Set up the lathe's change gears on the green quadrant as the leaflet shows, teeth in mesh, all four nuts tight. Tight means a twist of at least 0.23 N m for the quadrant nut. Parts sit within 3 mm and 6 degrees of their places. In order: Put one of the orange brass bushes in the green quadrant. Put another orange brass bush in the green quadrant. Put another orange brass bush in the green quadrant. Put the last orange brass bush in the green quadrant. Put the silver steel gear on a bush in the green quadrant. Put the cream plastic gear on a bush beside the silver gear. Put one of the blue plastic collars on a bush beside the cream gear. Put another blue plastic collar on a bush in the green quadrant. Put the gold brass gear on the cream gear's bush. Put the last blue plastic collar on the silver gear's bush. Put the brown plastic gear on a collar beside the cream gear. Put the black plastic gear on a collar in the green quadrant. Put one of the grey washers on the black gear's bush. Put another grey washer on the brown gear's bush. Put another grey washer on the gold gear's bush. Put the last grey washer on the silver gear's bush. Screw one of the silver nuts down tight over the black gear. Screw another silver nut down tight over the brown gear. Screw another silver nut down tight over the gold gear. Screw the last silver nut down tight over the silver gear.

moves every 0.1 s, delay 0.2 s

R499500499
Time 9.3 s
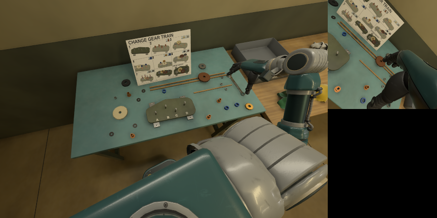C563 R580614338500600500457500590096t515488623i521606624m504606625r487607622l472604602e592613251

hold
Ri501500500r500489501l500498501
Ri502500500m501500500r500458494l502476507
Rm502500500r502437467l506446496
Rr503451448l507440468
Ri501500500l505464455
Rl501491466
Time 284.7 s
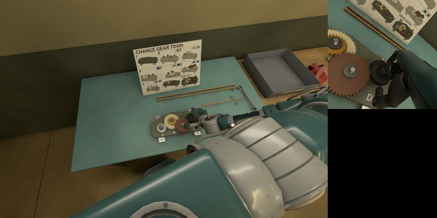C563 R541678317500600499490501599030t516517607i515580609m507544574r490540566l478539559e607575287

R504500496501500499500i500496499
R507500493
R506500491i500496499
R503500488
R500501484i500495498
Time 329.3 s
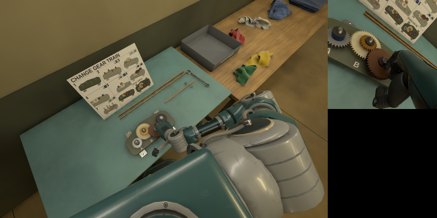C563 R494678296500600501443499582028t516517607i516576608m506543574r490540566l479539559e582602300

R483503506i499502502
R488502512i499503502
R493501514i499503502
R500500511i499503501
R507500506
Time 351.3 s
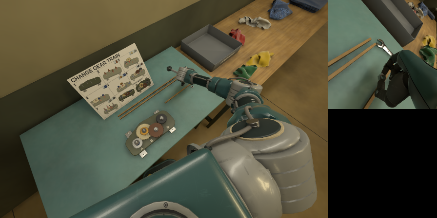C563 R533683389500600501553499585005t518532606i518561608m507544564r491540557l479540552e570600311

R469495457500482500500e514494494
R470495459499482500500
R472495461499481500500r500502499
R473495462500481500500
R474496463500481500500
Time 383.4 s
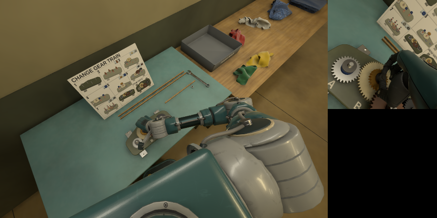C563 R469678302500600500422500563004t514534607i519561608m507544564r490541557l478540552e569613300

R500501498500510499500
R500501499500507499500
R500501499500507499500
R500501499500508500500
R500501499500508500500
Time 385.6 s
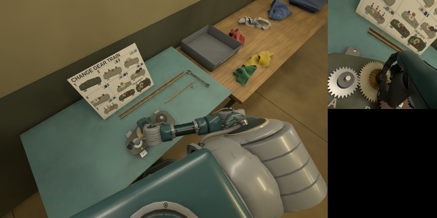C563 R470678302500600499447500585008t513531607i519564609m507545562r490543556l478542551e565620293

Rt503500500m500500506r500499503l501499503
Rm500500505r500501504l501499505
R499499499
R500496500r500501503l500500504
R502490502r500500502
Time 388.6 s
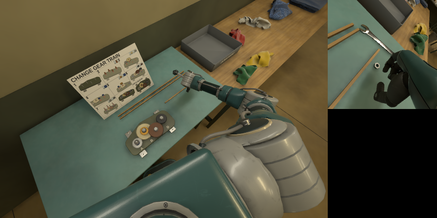C563 R545683380499600499566501575013t517527607i518568608m507543574r490540566l478539560e580603301

R503511502
hold
hold
R500500498
R499501500
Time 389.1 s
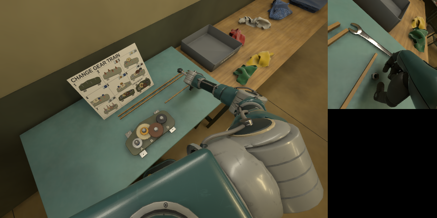C563 R551690386499600500571500570013t517527607i518568608m507543574r490540566l478539560e574605303

R496506503500499499500
R494509505500498499500
R495510504
R498507502
R500504499
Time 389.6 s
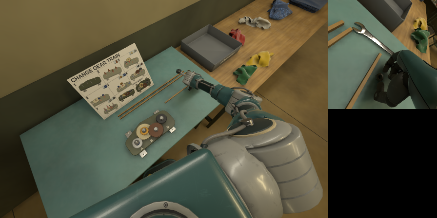C563 R550693388500600500570500571013t517527607i518568608m507543574r490540566l478539560e571607304

hold
Rt501500500
Ri499500501
hold
Ri499500501
Rt500504500i500497501
Rt500505500i500496501
R499501497i500496501
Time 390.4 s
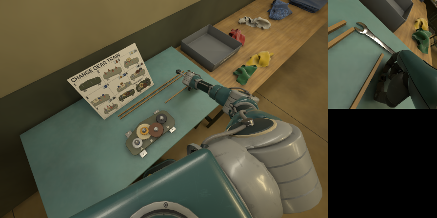C563 R550694389500600500570500571013t517527606i517566607m507543574r490540566l478539560e569608305

Ri500496500
Rt500502500i500495500
R499501497t500501500i500498500
R499500497t500499499l501500499
Rt501502498i501497498m500500497r500500497l501500497
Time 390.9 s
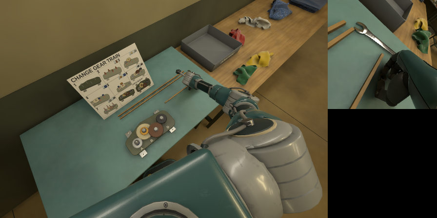C563 R550694388500600500570499571005t517532606i518561608m507543574r490540566l478539560e569608305

hold
Rt501504499i501496499m500500497r500500497l501500497
Rm500500497r500500497l501500497
R500497499m500500497
R499492498t500504499i500495499m500500497r500500497l500500498
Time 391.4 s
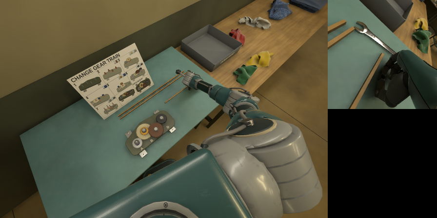C563 R550694388500600500570500571005t518532606i519561607m507543570r490540562l479539556e569608305

R498485497m500500497l500500498
R494477492501498500500m500500497r500501497
R488472485500495500500
R477474474500490500500m500501498l500501499
R468480464500486500500m500501498r499501498
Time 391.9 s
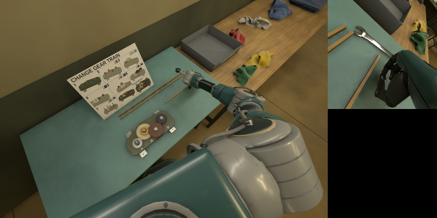C563 R548687386500600501569499573004t518532606i518560608m507543565r491541558l479539553e573606304

R463486459500483500500e518493491
R463490458500481500500m500501499r500501499l500501499e514493493
R466492460500480500500
R468494461499480500500
R470495463500481500500
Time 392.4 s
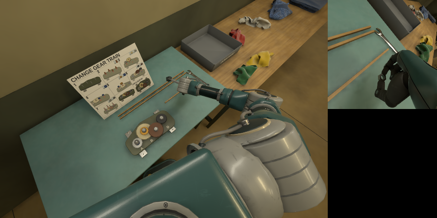C563 R533679370501600501549499587005t518532606i518560608m507545563r490542556l479541552e583602299

R471496465500481500500
R471495467500481500500
R471495468499480500500
R471496468500480500500e503497500
R472496468500481501500
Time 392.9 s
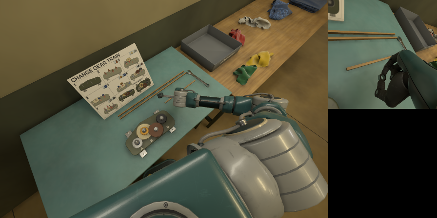C563 R516676350501600501513499599005t518532606i518560608m507545563r490542556l478541551e587601296

R473495469500481501500
R474495468500480500500
R474495468500480500500
R473495468500481500500
R472495469500481500500
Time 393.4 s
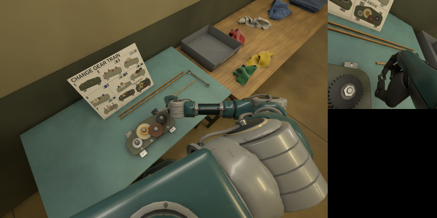C563 R502674334500600501477499597005t518532606i518560608m507545563r490542556l478541551e587601296

R471496468500481500500e493504504
R471497467500481500500
R471498465500480500500
R469499463499480500500
R467498461499481501500
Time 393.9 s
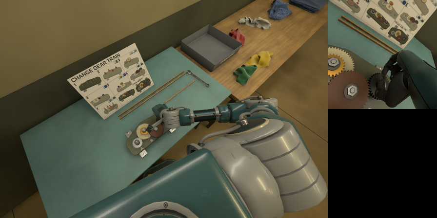C563 R488672318500600502445499583005t518532606i518560608m507545563r490542556l478541551e583604296

R465499459500481501500
R463500458500481500500i501495497r499501499l500501500e475516503
R464501457500483500500e471517503
R467502461500486500500
R475507469500491500500
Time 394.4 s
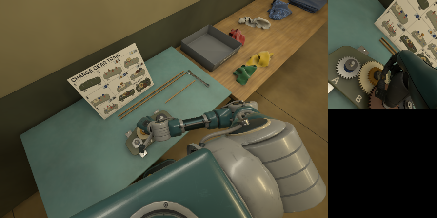C563 R470672297499600501420499559005t518532606i518560608m507545563r490543556l478542551e573612297

R483509479500495500500
R492507489
R497502496
hold
hold
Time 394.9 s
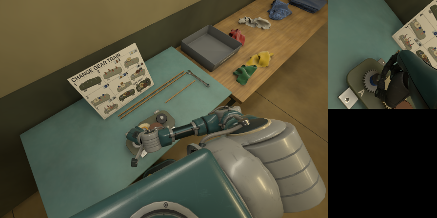C563 R461675286500600501413499549005t518532606i518560608m507545563r490543556l478542551e563619295

R500500498501500503500
R501502498503500509500
R502504498504500513500
R501505498503500510500
R500504498
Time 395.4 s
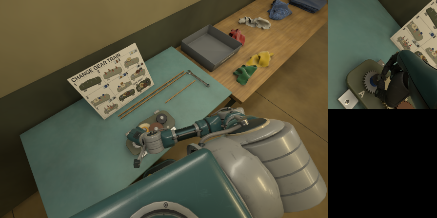C563 R461675286491600504414491549005t518532607i518560608m507545563r490543556l478542551e565619293

hold
hold
R499501499
R499501500
R498501500
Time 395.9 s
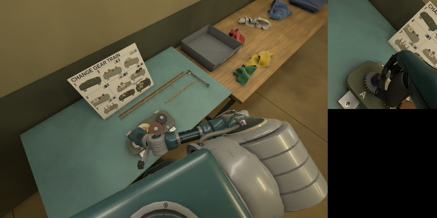C563 R461676286485599505414484549005t518532606i518560607m507545563r490543556l478542551e569619290

hold
R497500500
R498499500500500499500
R498500500498500496500
R497501500496500493500
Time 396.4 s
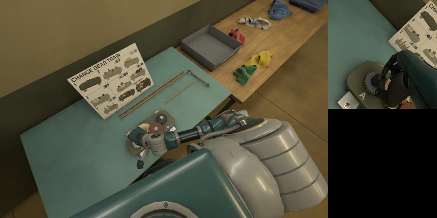C563 R460676286485599505414485549005t518532606i518560607m507545563r490543556l478542551e568619291

R498501499495500491500
R499501499496500492500
hold
hold
R500501498
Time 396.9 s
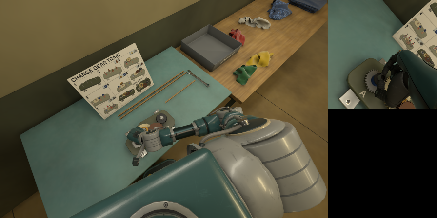C563 R460677286497600499413498550005t518532607i518559607m507545563r490543556l478542551e564619294

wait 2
Rt500503498i501497499
R500501498500500499500t500501500i500499500
R503501496t500499500i500501500
R507501494500499498500t500498500i500501500
R513501494501499497500t500497500i500501500
R517502495t500497500i500500499
R517503496t499493501i499502498m500499503r500499502l500499501
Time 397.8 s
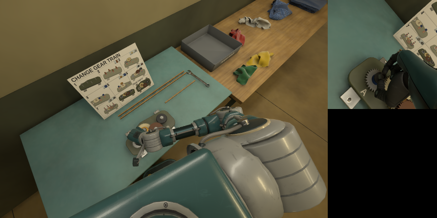C563 R462677285498600499413499549008t518531607i518564608m507545563r490543556l478542551e564619294

R515503496500500499500t499489501i499505497m500499506r501497503l501498505
R512501493t498490500i500506497m500500506r500498506l500499503
R509500491m500500506r500499504l501498503
R507500489t500498499i500502499m500499505l501498503
R506500488i500499499m499499504r500500502
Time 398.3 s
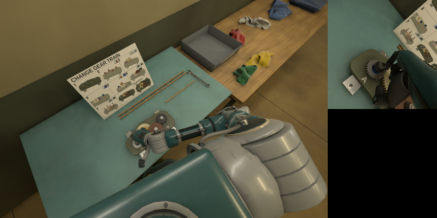C563 R468677284500600500413500549027t516519608i516577607m507544568r490540559l478540555e569617293

R504500486i500497500r500500502
R501500486m500500501r500500502l500500502
R496501487i500497501r500500502
R492502491r500500502
R489502496i500499502r500500502l500501501
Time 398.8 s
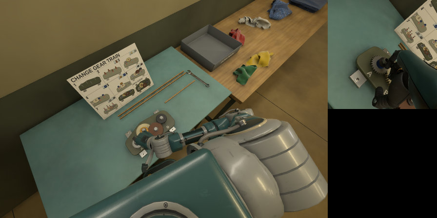C563 R471677280500600500413500550028t516517607i516578606m506543574r490540564l479538558e572617290

R488503499e488504504
R488503503i499502502
R489503505i499503502
R493503508i499504502
R497502509
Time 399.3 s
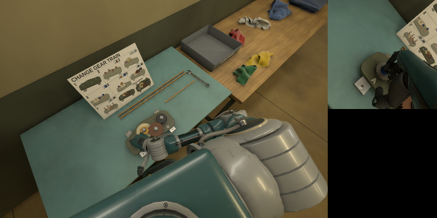C563 R466677278499600500413499549026t516517607i517574607m506543574r490540566l478539560e567620291

R500500510i499503501
R502500511
R504501512
R507501509
R508500505i499497499
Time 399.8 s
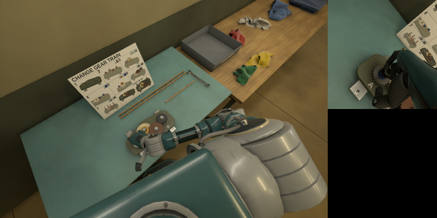C563 R465677282500600500412500548029t516517607i516579609m506543574r490540566l478539560e566619293

R508500501i500496499
R508500496i500496498
R509500493i500496498
R508500491
R506500489i500496499
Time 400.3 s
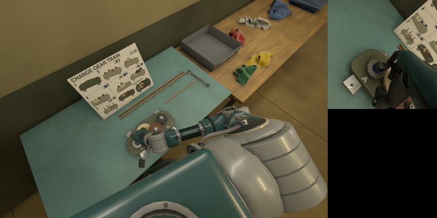C563 R468678284500600500413500549029t516517607i516578608m506543574r490540566l478539560e569617293

R503500487
R500500486
R495501487
R492502490
R489502495i499501501
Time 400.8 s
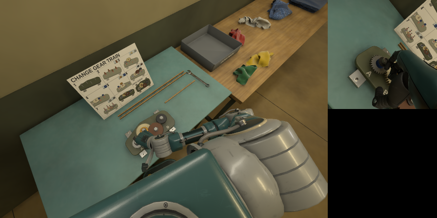C563 R471677280500600500413500550027t516517607i516575607m506543574r490540566l478539560e572617290

R487503499i499502502e487504504
R487503503i499503502
R489503506i499504502
R493503508i499505502
R496501509
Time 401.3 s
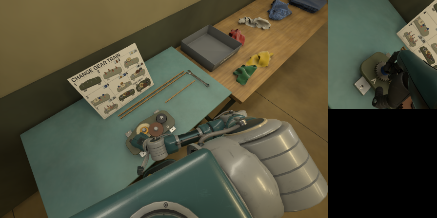C563 R467677279499600500413499549026t516517607i517573606m506543574r490540566l478539560e567620291

R499500509i499503501
R501501510i498503500
R502501508
hold
Ri499497499
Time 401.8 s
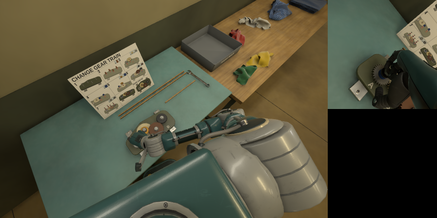C563 R465678282500600500413500548029t516517607i516579609m506543574r490540566l478539560e566620293

hold
Ri500495499
Ri500495499
Ri500494499
hold
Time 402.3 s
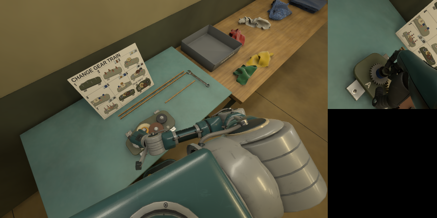C563 R465678283500600500413500549030t516517607i516580608m506543574r490540566l478539560e566619293

R502500501i500494499
R505501504500501500500i500493498
R508501506
R511501503i500493498
R512500498
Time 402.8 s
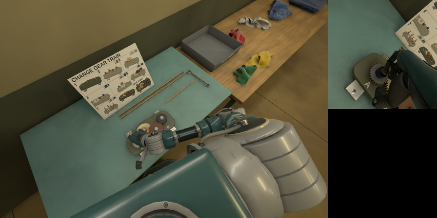C563 R465678283500600500413500549029t516517607i516579608m506543574r490540566l478539560e567619293

R512500492i500494499
R509500487i500496499
R505500486i500499500
R499500485i499500500
R492501486i499501500
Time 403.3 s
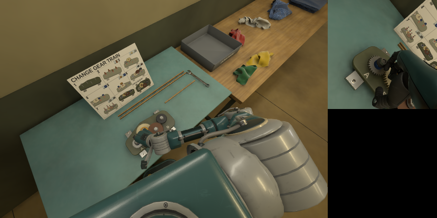C563 R471678283500600500413500550026t516517607i517573607m506543574r490540566l478539560e571617291

R486502487i499502501
R482504495i499504502e484508503
R482505503i498505502e483505506
R485504509i498505502
R492501512i498504502
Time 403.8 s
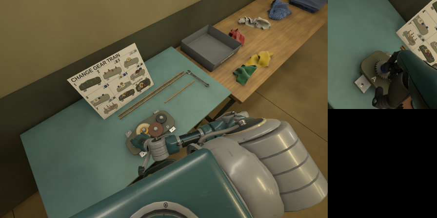C563 R467677278499600500413499550025t516517607i517572606m506543574r490540566l478539560e568620290

R500499512i499503501
R507500509
R509500508
R509501505i499499500
R510501502i500497499
